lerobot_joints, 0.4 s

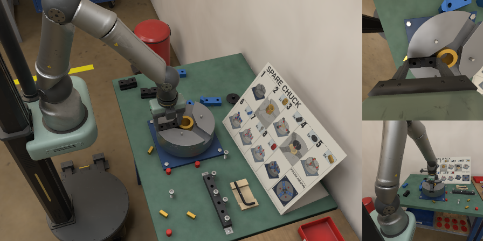R joints 51 15 25 127 -10 40 -108, 380 -180 111, 0 1 -100, 100 -1 0, 72. Torso joints 539. Base. Camera 155 -968 1140, 21 59 -78, 95 -31 1
{"j1.pos": 51.0, "j2.pos": 15.2, "j3.pos": 25.4, "j4.pos": 126.8, "j5.pos": -9.6, "j6.pos": 40.0, "j7.pos": -108.2, "grip.pos": 65, "t1.pos": 539.0, "forward.pos": 0.0, "left.pos": 0.0, "turn_left.pos": 0.0}

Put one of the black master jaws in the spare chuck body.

{"j1.pos": 50.9, "j2.pos": 15.3, "j3.pos": 25.4, "j4.pos": 126.8, "j5.pos": -9.7, "j6.pos": 39.9, "j7.pos": -108.1, "grip.pos": 74, "t1.pos": 539.1, "forward.pos": 0.0, "left.pos": 0.0, "turn_left.pos": 0.0}
